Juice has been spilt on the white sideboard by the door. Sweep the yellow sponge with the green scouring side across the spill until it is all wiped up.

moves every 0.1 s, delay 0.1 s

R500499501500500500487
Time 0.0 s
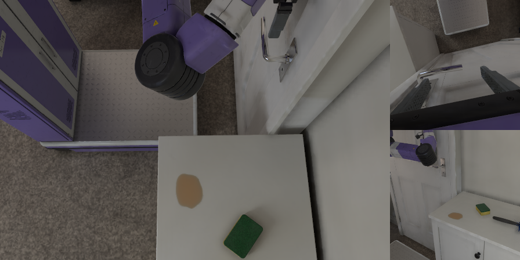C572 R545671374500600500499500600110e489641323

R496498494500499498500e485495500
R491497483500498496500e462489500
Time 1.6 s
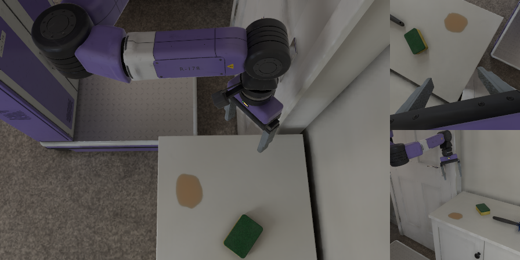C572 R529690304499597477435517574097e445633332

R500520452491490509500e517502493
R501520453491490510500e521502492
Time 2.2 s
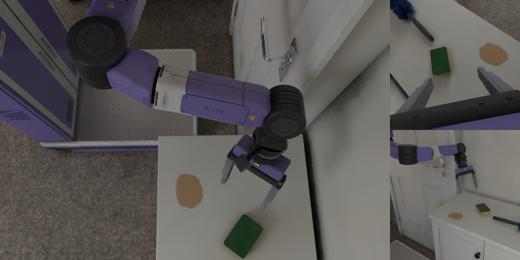C572 R529705271482589457417510555097e458634327

R510520468490494512500
R511517476491496512500
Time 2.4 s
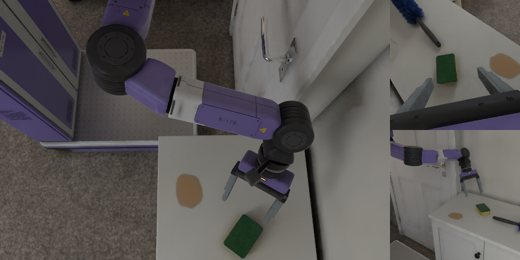C572 R530710263476583450414505550097e465638325

R511515483492498509500
R511513489493500505500
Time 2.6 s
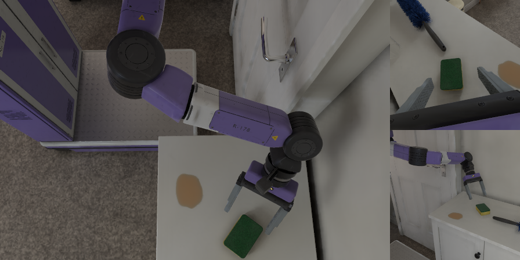C572 R532714258470578445412501548097e472640324

R508508495496500502500
R504503500498500501500
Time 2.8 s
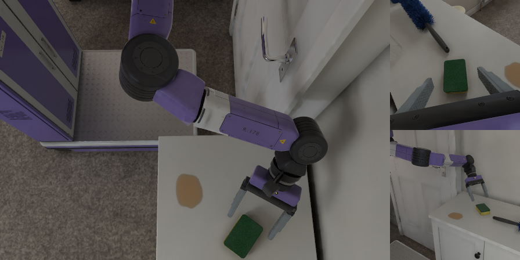C572 R534717255468575442413500548097e478642323

hold
hold
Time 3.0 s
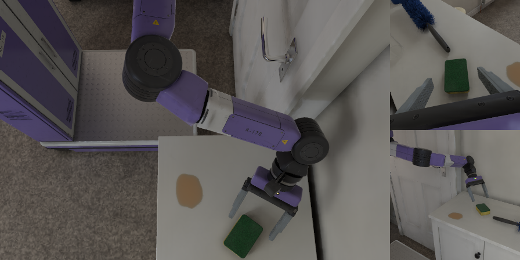C572 R534717255467574441413500549097e479643323

hold
hold
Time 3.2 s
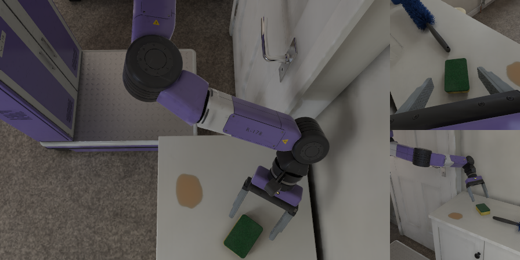C572 R534717255467574441413500548097e479643323

hold
R500497502
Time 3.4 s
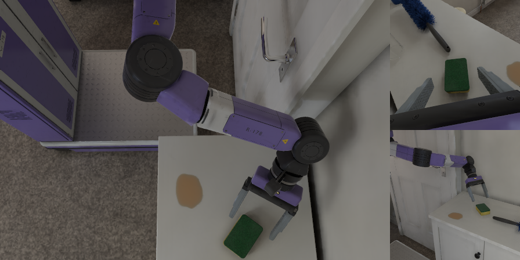C572 R534717255467574441413500548097e479643323

hold
R500498501
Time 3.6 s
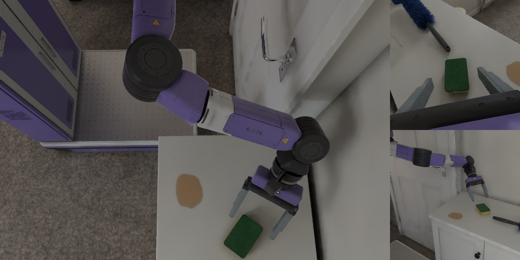C572 R534717256467574441413500548097e479643323

hold
hold
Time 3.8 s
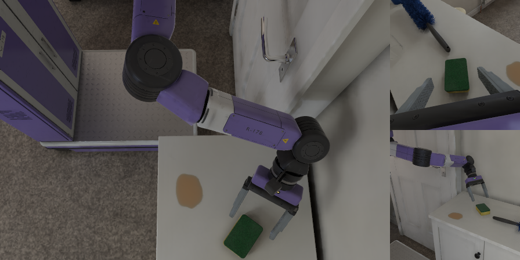C572 R534717256467574441413500548097e479643323

R497509495
R494520490
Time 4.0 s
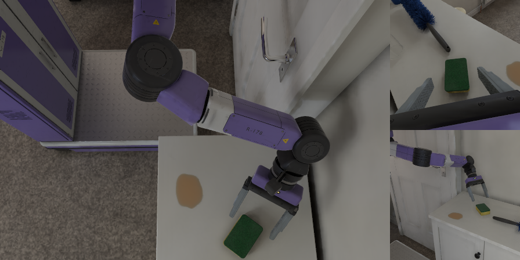C572 R534718255467574441413500548097e479643323

R492526487
R492527486
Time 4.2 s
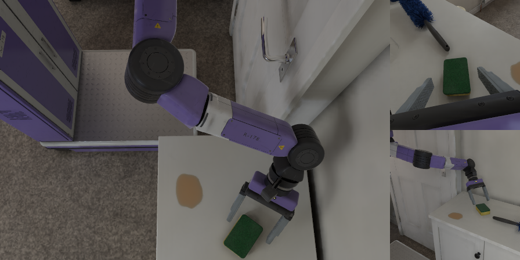C572 R533723252467574441413500549097e480646324

R493523489
R495515492
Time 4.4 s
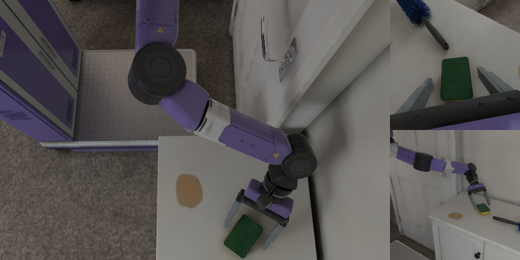C572 R531730249467574441413500549097e481650324

R497506496
R499501500
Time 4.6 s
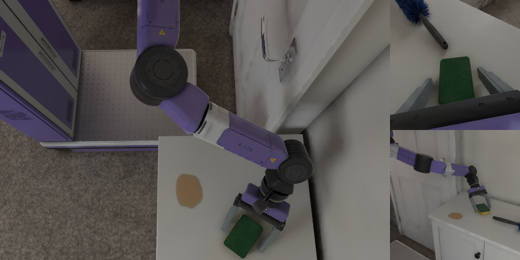C572 R530733247467574441413500549097e481652324

hold
R499498501500500500460
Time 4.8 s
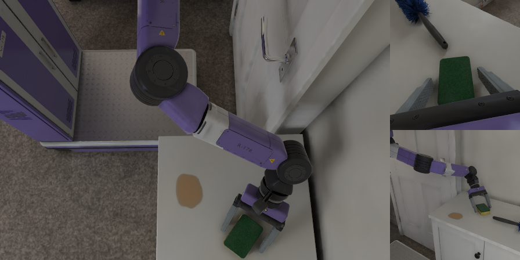C572 R530733247467574441413500549097e481653325

R500498501500500500460
R500498501500500500460
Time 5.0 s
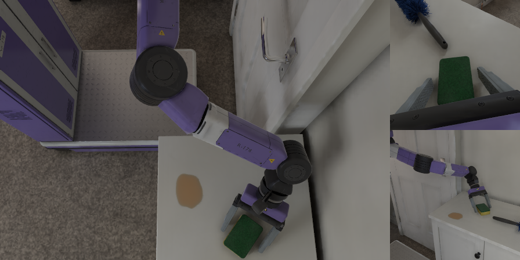C572 R530733248467574441413500549089e481653325

R500498501500500500471
hold
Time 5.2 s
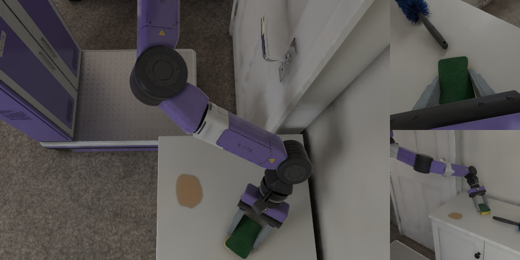C572 R530733248467574441413500549058e481653325

hold
hold
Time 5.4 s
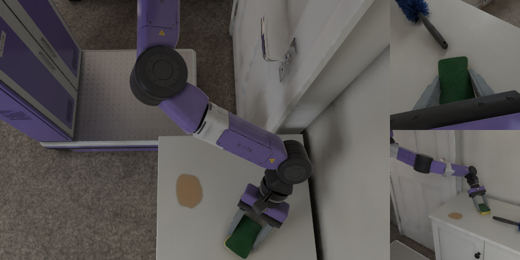C572 R530733248467574441413500549052e481653324

hold
hold
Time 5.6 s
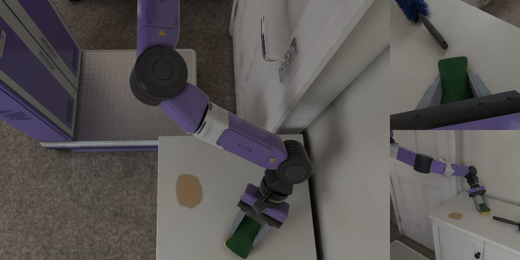C572 R530733248467574441413500549052e481653324

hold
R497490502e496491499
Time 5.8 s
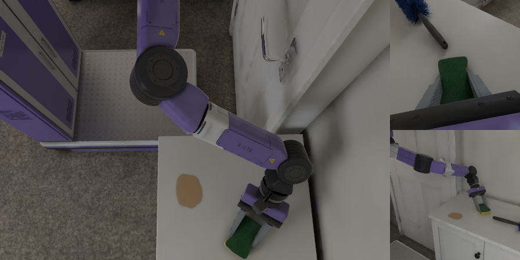C572 R530733248467574441413500549052e481653324

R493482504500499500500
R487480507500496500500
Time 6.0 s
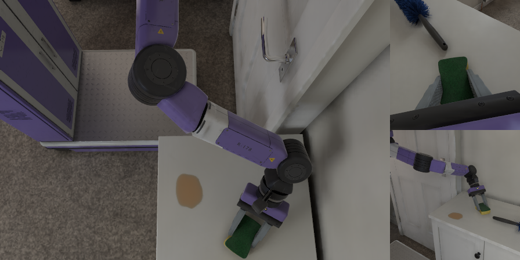C572 R529730248467574441412500548051e481651324

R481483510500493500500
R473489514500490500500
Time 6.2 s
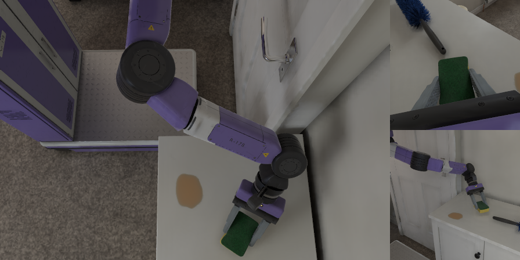C572 R526727250470574440411500545061e476648324

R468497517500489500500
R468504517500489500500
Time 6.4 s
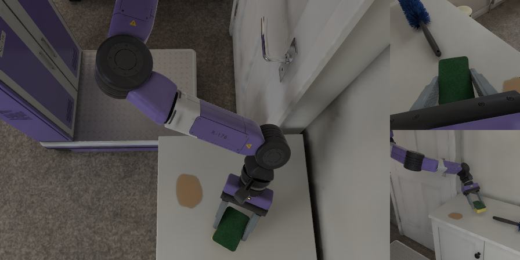C572 R519725253475574437407500537065e465645325

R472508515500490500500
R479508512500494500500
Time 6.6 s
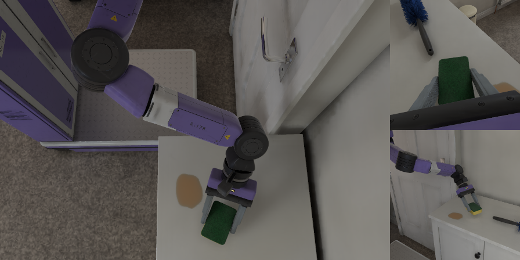C572 R512726257480574435404500529067e455644328

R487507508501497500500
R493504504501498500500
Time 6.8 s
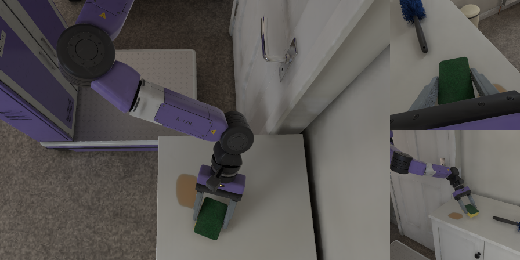C572 R509728259483574435403500525067e448644331

hold
hold
